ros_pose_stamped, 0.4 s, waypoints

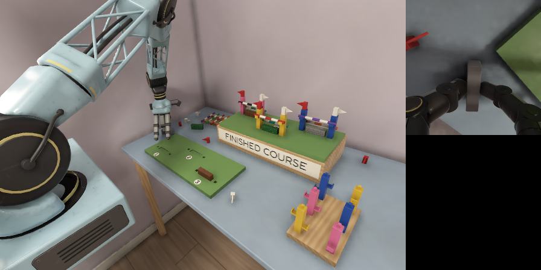R 622 471 33, -3 -3 -100, -73 -69 4, 13, tips 0 -20 175, 30 119 162, 0 17 177, -30 120 161. Base. Camera 114 -432 544, 56 66 -50, 72 -69 -12
pose: {position: {x: 0.6223, y: 0.4706, z: 0.0332}, orientation: {x: 0.918, y: -0.395, z: -0.007, w: 0.020}}
gripper: {position: 0.0129}
thumb: {thumb_x: 0.0000, thumb_y: -0.0195, thumb_z: 0.1754}
index: {index_x: 0.0303, index_y: 0.1187, index_z: 0.1623}
middle: {middle_x: 0.0000, middle_y: 0.0167, middle_z: 0.1772}
ring: {ring_x: -0.0303, ring_y: 0.1198, ring_z: 0.1613}
base: {forward: 0.0000, left: 0.0000, turn_left: 0.000}

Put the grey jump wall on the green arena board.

pose: {position: {x: 0.5866, y: 0.4291, z: 0.0616}, orientation: {x: 0.869, y: -0.495, z: -0.013, w: 0.019}}
gripper: {position: 0.0006}
thumb: {thumb_x: 0.0000, thumb_y: -0.0011, thumb_z: 0.1675}
index: {index_x: 0.0303, index_y: 0.1075, index_z: 0.1701}
middle: {middle_x: 0.0000, middle_y: -0.0101, middle_z: 0.1647}
ring: {ring_x: -0.0303, ring_y: 0.1073, ring_z: 0.1703}
base: {forward: 0.0000, left: 0.0000, turn_left: 0.001}
